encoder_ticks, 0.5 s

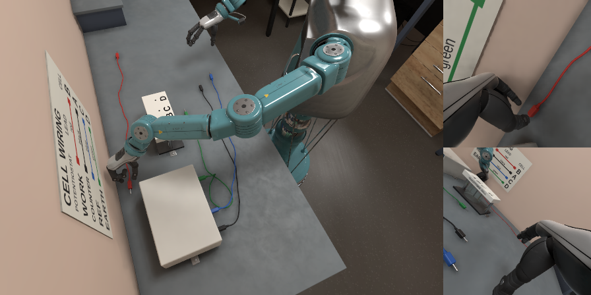R joints 84 36 -90 109 -140 40 -132, 526 -11 1004, 24 24 -94, 66 67 34, 96, tips 15 -12 123, 21 106 124, 4 106 125. L joints 82 52 -86 42 56 -51 31, 591 633 932, -15 26 -95, -85 -52 -1, 13, tips 15 -27 124, 15 -67 126, 6 -44 74. Torso joints 329. Base. Camera 252 877 1711, 7 -50 -87, -97 -25 6
3004,2462,1025,3291,452,2498,543,96,15,-12,123,21,106,124,4,106,125,2979,2641,1065,2521,2680,1468,2395,13,15,-27,124,15,-67,126,6,-44,74,329,0,0,2048

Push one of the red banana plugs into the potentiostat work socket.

3004,2462,1025,3291,452,2498,543,96,15,-12,123,21,106,124,4,106,125,2949,2595,1078,2431,2700,1515,2362,13,15,-27,124,15,-67,125,6,-44,74,329,0,0,2048
